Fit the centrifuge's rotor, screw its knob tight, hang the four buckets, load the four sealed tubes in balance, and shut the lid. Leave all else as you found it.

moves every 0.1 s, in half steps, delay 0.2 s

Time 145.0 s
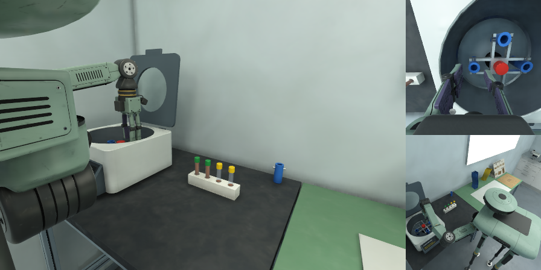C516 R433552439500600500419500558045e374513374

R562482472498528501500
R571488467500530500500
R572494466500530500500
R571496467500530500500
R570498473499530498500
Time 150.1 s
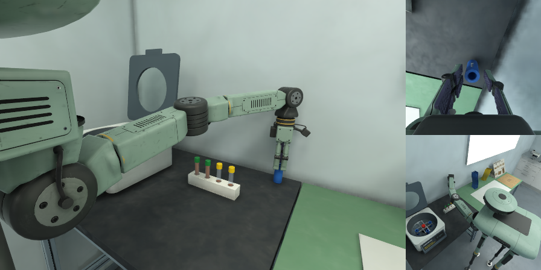C516 R575576426500600500532500595045e493527391

R498500497500500500460
R500500500500500500462
hold
R500500500
hold
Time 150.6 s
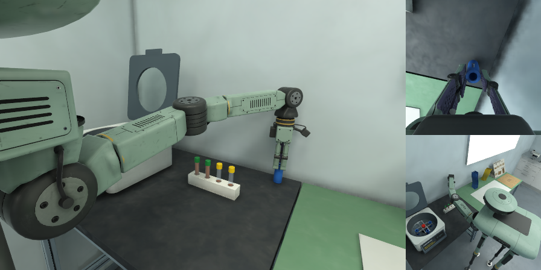C516 R575576426500600500532500595030e492526391

hold
R500484500
R499466498
R492444496
R483432495
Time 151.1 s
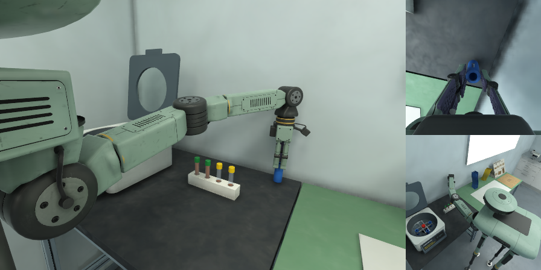C516 R574572426500600500532500595030e492525391

R471428492500502500500
R463432489
R453440489498504501500
R447444488
R440448489498504501500
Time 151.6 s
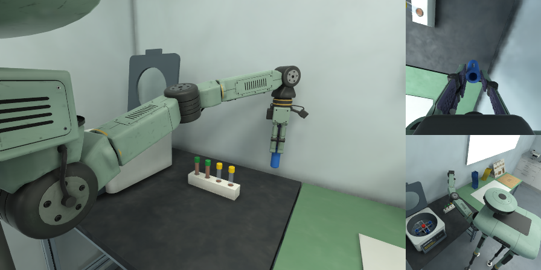C516 R565555423500600500534500594030e484516393

R439452487498504501500
R434458488498504501500
R430462489498504501500
R427468494498504501500
R425472496497504500500
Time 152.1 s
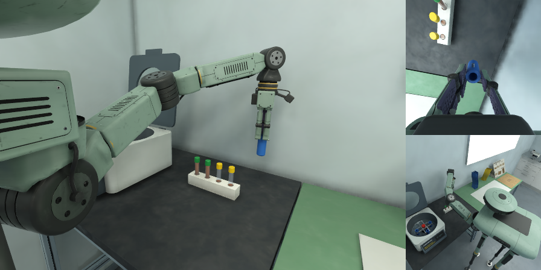C516 R550544421500600500537500593030e466509399

R423474497499506498500
R426476497
R425474496498504501500
R424474494498504501500
R422474498498506501500
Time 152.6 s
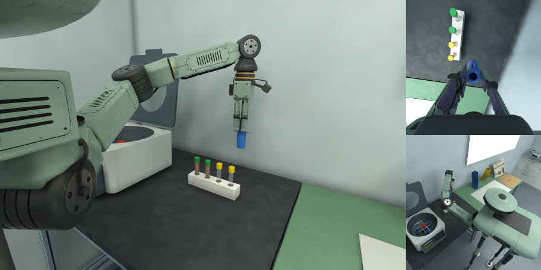C516 R529537419501600500541500591030e447505401

R418476503
R420480505498504501500
R422484508500504503500
R420490512498504501500
R421496517498504501500
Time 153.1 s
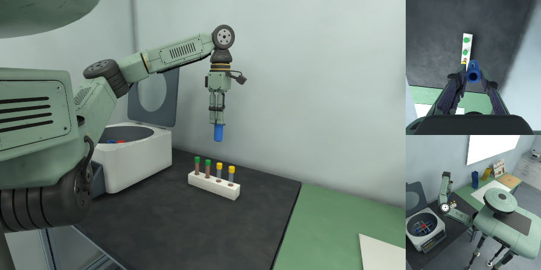C516 R510532420500600500544500590030e428504400

R419498521500504500500
R425498521500504500500
R424498520498504501500
R421496519498504501500e441502478
R419498521500504500500e440490469
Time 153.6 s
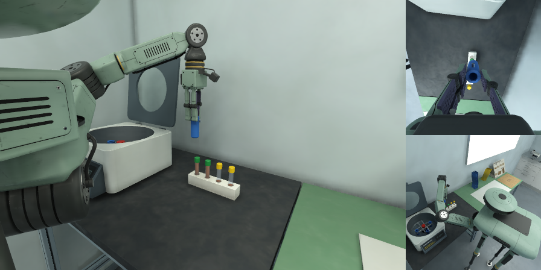C516 R488531425500600499548500588030e412507397

R421498522501504502500e442494469
R423498522501504502500e451504477
R426496523498504501500e454506478
R425496524498504501500e457490468
R427496527500504500500e461484467
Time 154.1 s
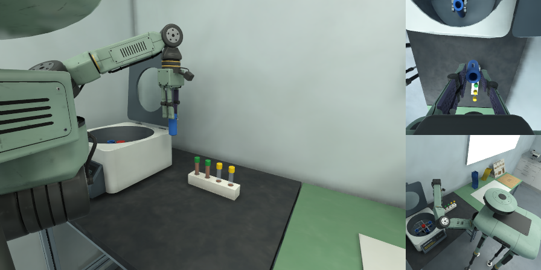C516 R470531430500600500551500586030e398507390

R432496533e471492477
R438494541500502500500
R439496548
R438496554501502502500
R439498558501502502500
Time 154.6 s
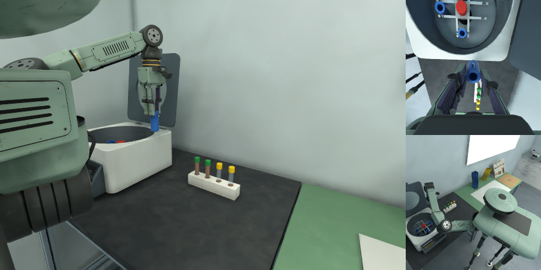C516 R452530440501600499553501585030e391506385

R442500559501502502500
R443504560501502502500
R444508562
R448512557502502499500
R454518549
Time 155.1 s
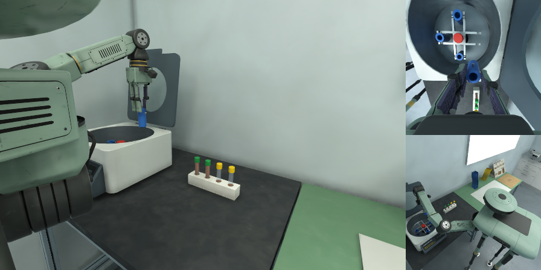C516 R437530455500600499554501584030e392508387

R463530537501502502500
R474542528
R482558519e485512494
R490566510e478512489
R495560504e479518493
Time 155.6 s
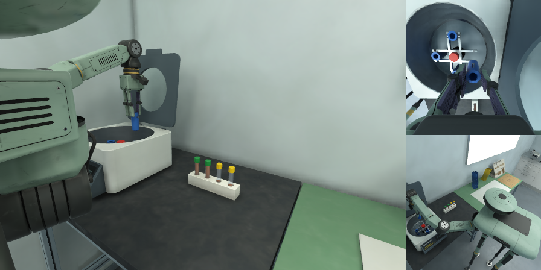C516 R427542465500600499555501583030e392511389

R497546502e485518497
R497524502e492512499
hold
hold
hold
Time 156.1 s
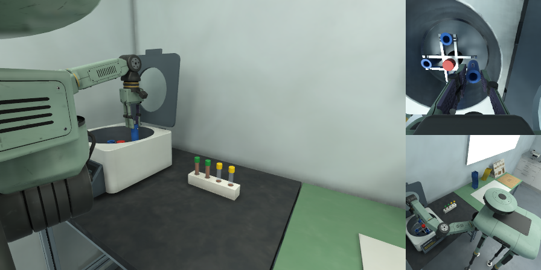C516 R427550465500600499556500583030e388515388

R499502498500502500500
R499504498
R499508498500502500500
R499508498
R499508498
R500508500
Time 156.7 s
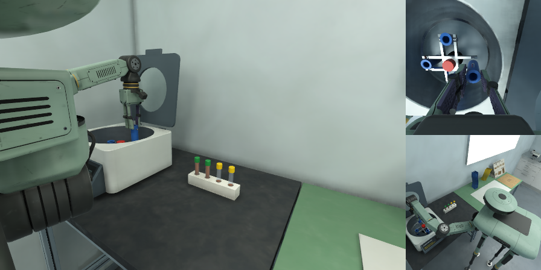C516 R427551465500600499557501582030e388515388

hold
hold
hold
R500508500
R499518498
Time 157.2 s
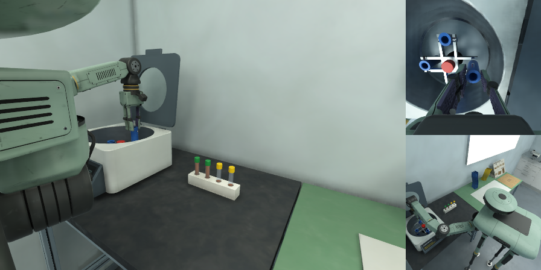C516 R426552465500600499557500582030e387516388

R499524498
R500522500
R502522499
R500522500
R500522500
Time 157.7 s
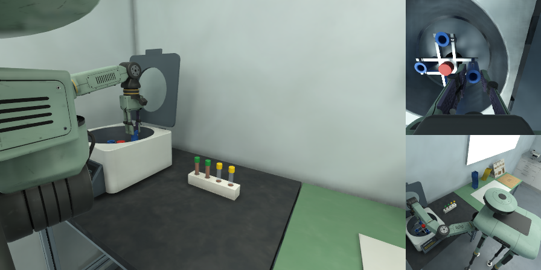C516 R426558465500600499557501582030e386519387

R499522498
R499524498
R497520500
R497512500
hold
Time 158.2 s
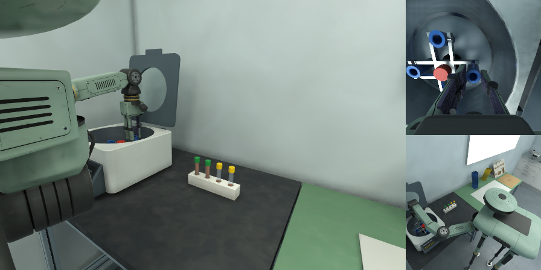C516 R426564464500600499557501582030e384522387

hold
R500500500
hold
hold
hold
R498500501
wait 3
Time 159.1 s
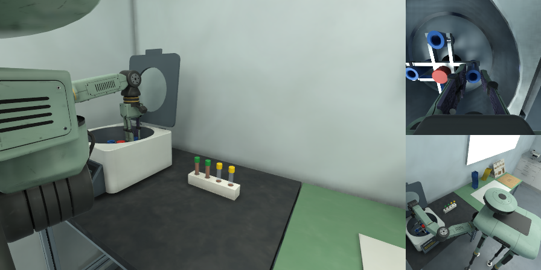C516 R426565465500600499557501582030e384522387

hold
R502502499500498500500
R504506499
R503508500500498500500
R501508502
R500506500
R500506500
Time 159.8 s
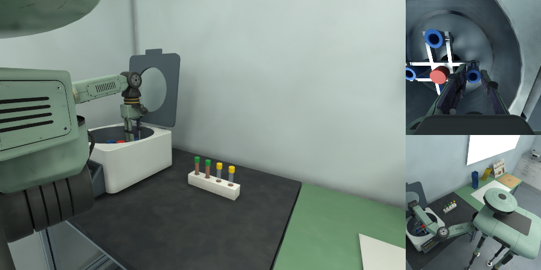C516 R426566465500600499556500583030e384523387

R500504500
hold
hold
R500500500500500500515
hold
hold
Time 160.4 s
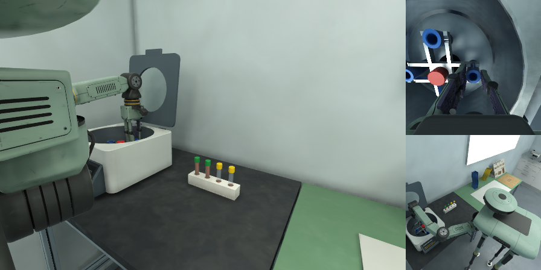C516 R426567465500600500556501583030e384523387

hold
hold
hold
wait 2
R503484500
R503466500
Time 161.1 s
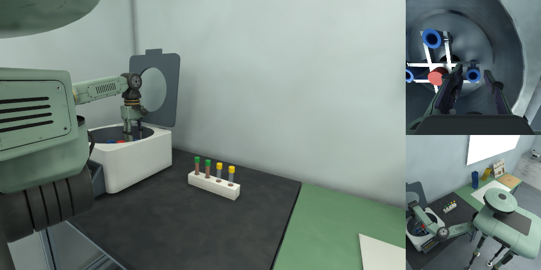C516 R426567465500600500556500583045e384523387

R500442500
R500426500
R509424493
R520438484500500500493
R532460472
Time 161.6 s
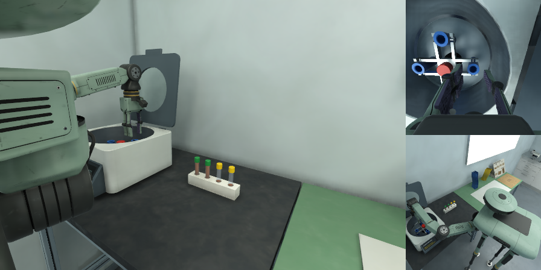C516 R427554465500600500556500583045e387516387

R543474464
R556490455
R565498453
R568502451
R566500451
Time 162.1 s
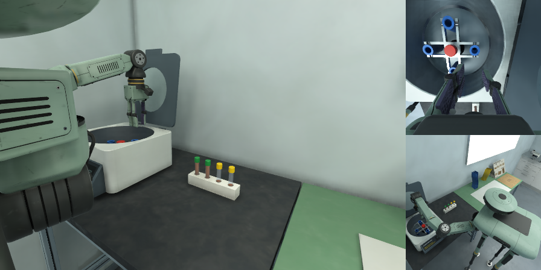C516 R438546456500600500556500583038e388512386

R566498451
R564496452
R565498453
R566500458499498498500
R567504459
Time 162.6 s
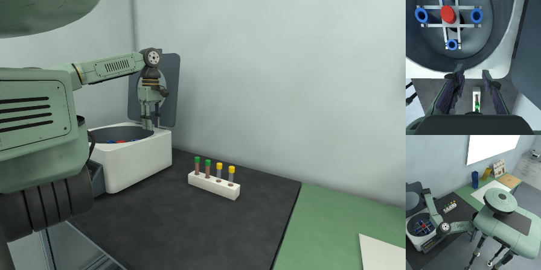C516 R456546442500600500555500583038e390510387

R569506461
R571508464
R578512466
R579514465
R577516465
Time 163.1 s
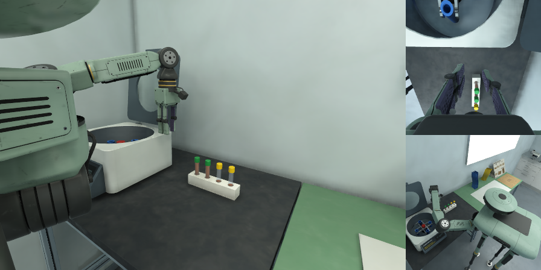C516 R473547433500600500555500584038e398508391

R568520467
R562526469
R554536472
R543546476
R529548482
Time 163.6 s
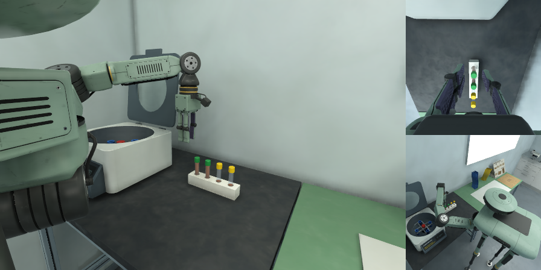C516 R491553424500600500555500584038e408508396

R517538489
R506522495
hold
R500500500
hold
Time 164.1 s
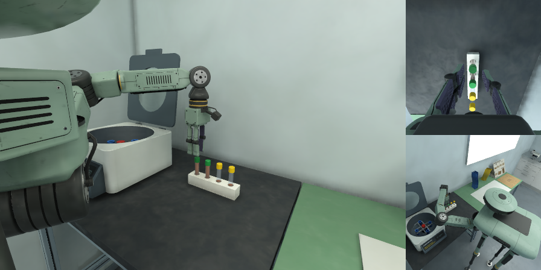C516 R497562421500600500555500584038e410511398

hold
hold
R498518501
R497534500
R497544500
R498540501e496510501
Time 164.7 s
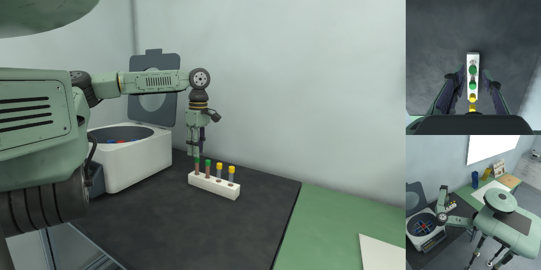C516 R497565421500600499555500584038e410513399

R498526501
hold
hold
hold
R500498500500500500462
hold
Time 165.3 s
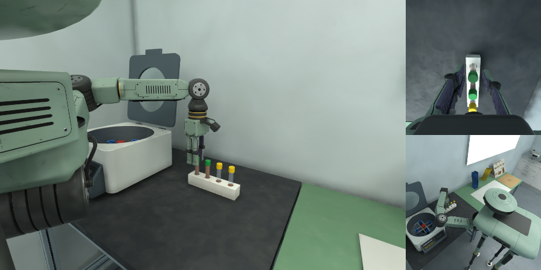C516 R496571421500600500555500584038e409514399

hold
hold
hold
hold
R502482499
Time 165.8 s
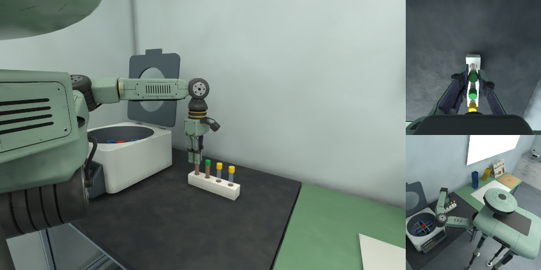C516 R496571421500600500555500584019e409514399

R502462499
R500440500
R496426501
R492420503
R487422506
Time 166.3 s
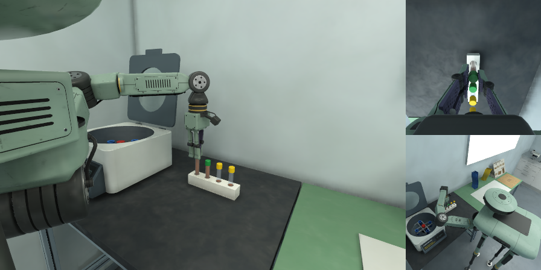C516 R496561421500600500555500584018e410509397

R475428507
R463432509
R453436512
R447440514
R444446516
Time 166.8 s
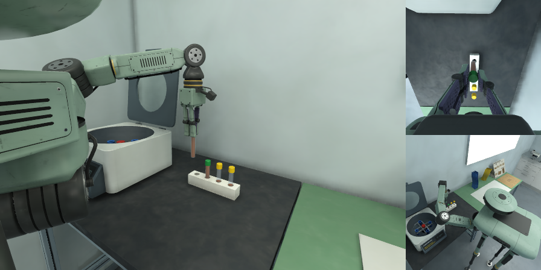C516 R490542423500600500555500584018e407502393

R438450516
R433462512
R426472510
R422484511
R420494512
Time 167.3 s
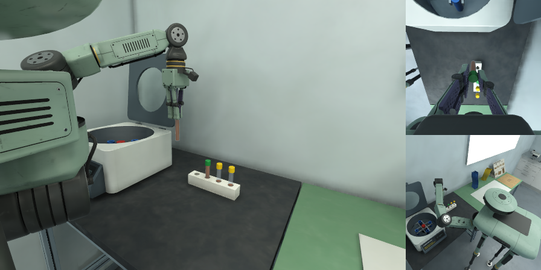C516 R474530426501600500555500584018e398500387

R419498511
R417500512
R421498519
R426498526
R431498532
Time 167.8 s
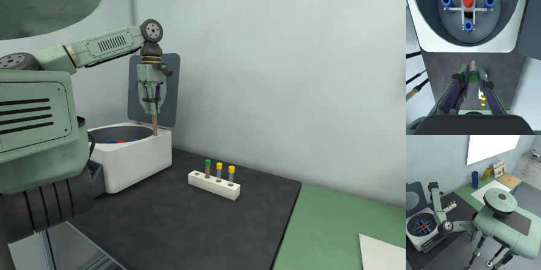C516 R453528429501600500555500584018e386504380

R433498538
R433498541e487502490
R433500541e488498489
R431500542e492482481
R431502542e495484484
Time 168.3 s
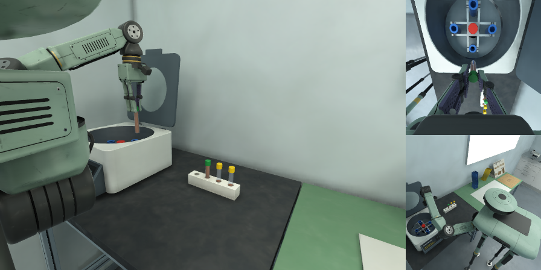C516 R433527439501600499555500584018e382506377

R431498545e499492493
R431496545
R432496543
R435502544
R441514542
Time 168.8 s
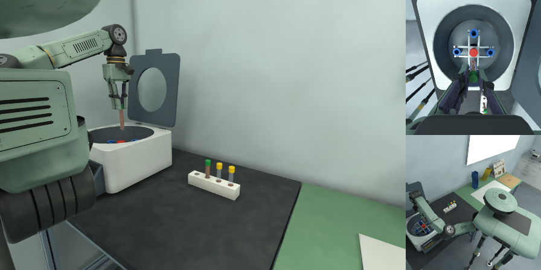C516 R415527451501600499555500584018e382504376

R450528537
R460546527
R471556518
R482552509
R489540506
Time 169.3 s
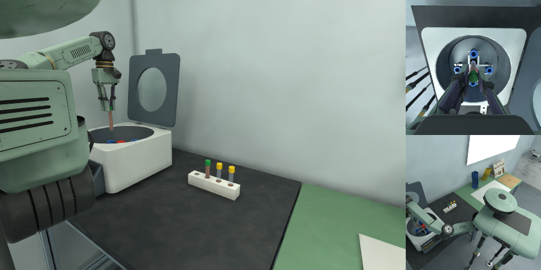C516 R403534459500600499555500584018e381509379

R495522504
R500508503
hold
hold
R501504502
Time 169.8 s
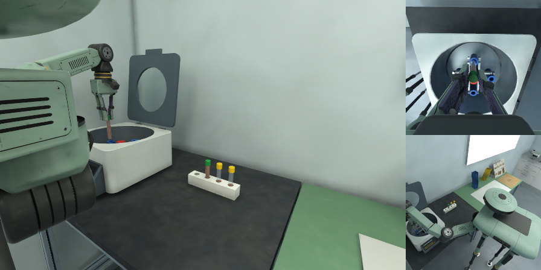C516 R401541460500600500555500584018e379512379

R504508505
R502512506
R501512504
R498512501
R499512498
R499512498
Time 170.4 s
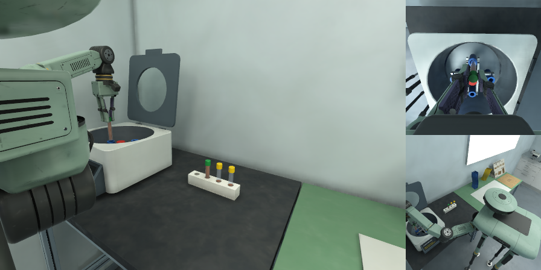C516 R402544461500600499555500584018e379513379

R500512500
R500514500
R500512500
hold
hold
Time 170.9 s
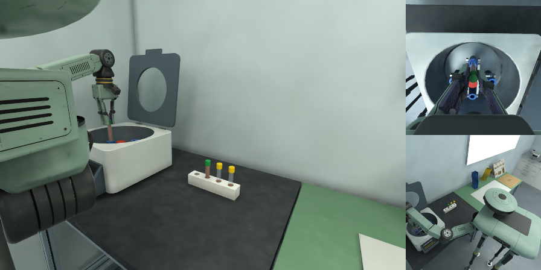C516 R402547461500600499555500584018e378515379

R500500500
hold
R500502500
R499510498
R500518497
R502522499
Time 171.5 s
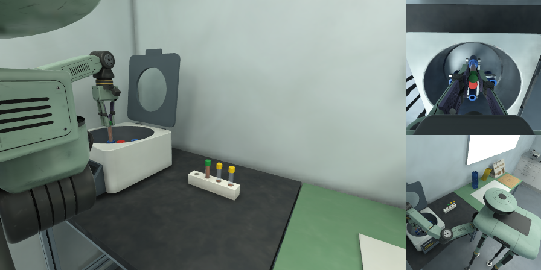C516 R402548460500600500555500584018e378515378

R502522499
R503522500
R501522502e496500495
R501522502e497492492
R500522500e495492491
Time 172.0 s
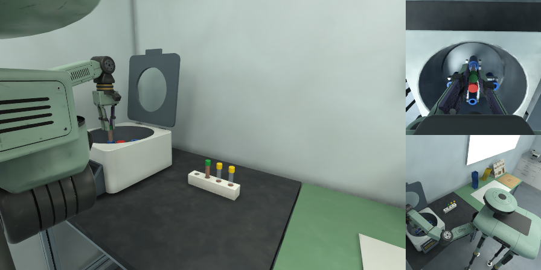C516 R402554460500600499555500584018e376518378

R500522500
R498522501
R498514501
hold
hold
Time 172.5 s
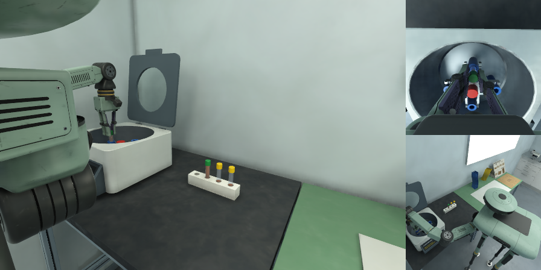C516 R402559461500600499555500584018e375518377

hold
hold
R500502500
R500506500
R500510500
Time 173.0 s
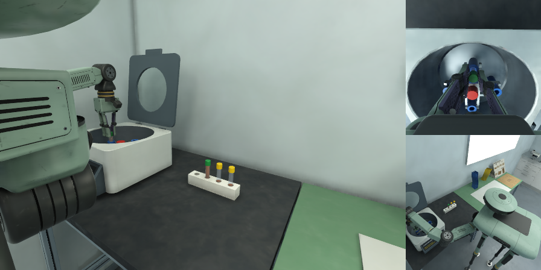C516 R402559461500600500555500584018e375518377

R500510500
hold
hold
hold
R500500500500500500520
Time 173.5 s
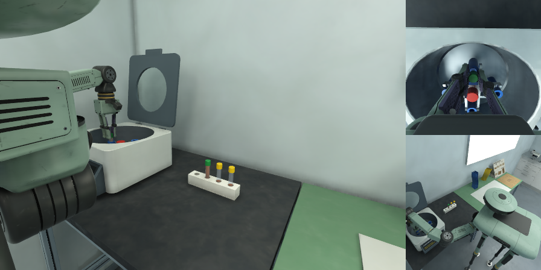C516 R402561461500600500555500584018e375519377

hold
hold
hold
hold
hold
